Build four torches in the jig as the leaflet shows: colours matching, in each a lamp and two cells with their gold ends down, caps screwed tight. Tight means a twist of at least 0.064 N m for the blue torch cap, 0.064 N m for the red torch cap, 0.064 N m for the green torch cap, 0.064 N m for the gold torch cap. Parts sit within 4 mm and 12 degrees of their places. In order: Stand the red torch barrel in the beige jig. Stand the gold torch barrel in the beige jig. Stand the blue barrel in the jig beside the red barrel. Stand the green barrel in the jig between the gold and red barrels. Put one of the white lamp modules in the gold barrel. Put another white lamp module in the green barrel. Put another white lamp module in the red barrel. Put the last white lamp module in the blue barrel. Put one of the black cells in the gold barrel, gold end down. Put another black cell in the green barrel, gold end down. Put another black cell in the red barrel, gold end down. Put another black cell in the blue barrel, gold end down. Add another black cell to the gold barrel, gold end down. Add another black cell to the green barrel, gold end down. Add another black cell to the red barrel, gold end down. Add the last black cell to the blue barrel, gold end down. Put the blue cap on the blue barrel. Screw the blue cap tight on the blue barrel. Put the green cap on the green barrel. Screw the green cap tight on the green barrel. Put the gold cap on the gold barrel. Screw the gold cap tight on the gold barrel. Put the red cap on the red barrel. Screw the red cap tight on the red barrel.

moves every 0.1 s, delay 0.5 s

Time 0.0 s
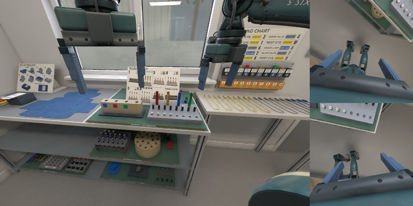C529 R555531339500600501595500531110e605495285 L481520306501600501595499531110e430480253 E482528

hold
R500498500 L500498500
R500494500e500494500 L500494500e500494500
R500489500e500488500 L500489500e500488500
R500483500e501482500 L500483500e500482500
R500478500e500479500 L500479500e500479500
R500473500e499476500 L500474500e501477500
R500473500e498476500 L500473500e501477500
R500476500e499477500 L500475500e501478500
R500479500e500478500 L500478500e500479500
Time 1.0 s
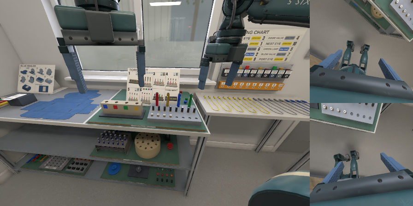C529 R555531339500600501595500531110e605496285 L481520306501600501595499531110e430481253 E482528

R500479500e500479500 L500479500e500479500
R500480500e500479500 L500480500e500479500
R500479500e500479500 L500479500e500479500
R500480500e500479500 L500480500e500479500
R500479500e500479500 L500479500e500479500
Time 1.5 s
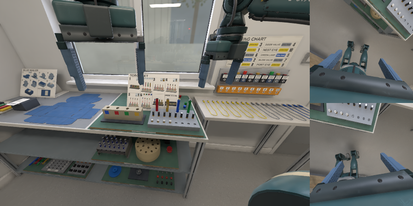C529 R555529339500600501595500531110e605496285 L481519306501600501595499531110e430481253 E482528

R500478500e500479500 L500479500e500479500
R500478500e500479500 L500478500e500479500
R500479500e500479500 L500479500e500479500
R500480500e500479500 L500480500e500479500
R500480500e500479500 L500480500e500479500
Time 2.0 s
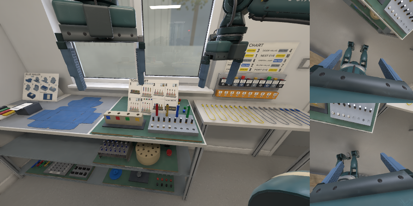C529 R555529339500600501595500531110e605495285 L481519306500600501595499531110e430481253 E482528

R500480500e501480500 L500480500e500479500
R500480500e501479500 L500479500e500479500
R500481500e501479500 L500480500e499479500
R500483500e502480500 L500483500e498479500
R500488500e502485501 L500489500e498483500
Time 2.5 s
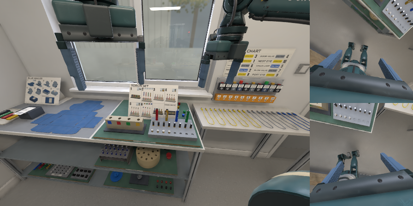C529 R555529339500600501595500531110e605495285 L481519306500600501595499531110e430481253 E482528

hold
R500499500 L500499500
hold
hold
hold
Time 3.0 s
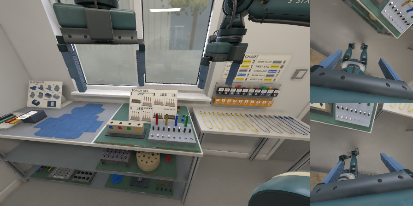C529 R555530339500600501595500531110e605496285 L481520306501600501595499531110e430481253 E482528

hold
B504497495
B512492484
B522485470
B532478457
B540471446
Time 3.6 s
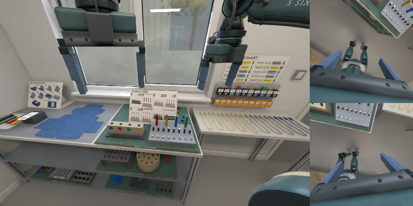C529 R555531339500600501595500531110e605495285 L481520306501600501595499531110e430480253 E482528

B546466438
B549462431
B551461428
B552461428
B550462431
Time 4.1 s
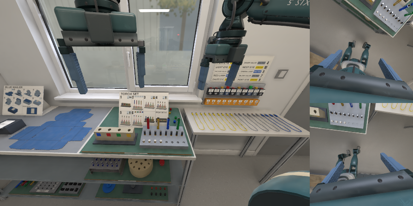C529 R555531339500600501595500531110e606495285 L481520306501600501595499531110e430480253 E482528

B546465436
B540470443
B533476454
B525482466
B515489480
